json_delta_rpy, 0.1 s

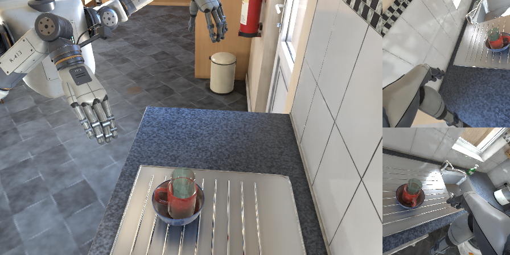R 524 -68 290, 0 0 -100, 100 0 0, 96, tips 15 -12 123, 21 106 124, 4 106 125, -13 107 122, -28 104 102. L 389 362 365, 0 0 -100, -100 0 0, 96, tips 15 12 123, 21 -106 124, 4 -106 125, -13 -107 122, -28 -104 102. Camera 1098 -262 706, -62 50 -60, 63 77 0

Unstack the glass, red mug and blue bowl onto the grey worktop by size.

{"right": {"position": {"x": -6.1, "y": -14.9, "z": 0.0}}}
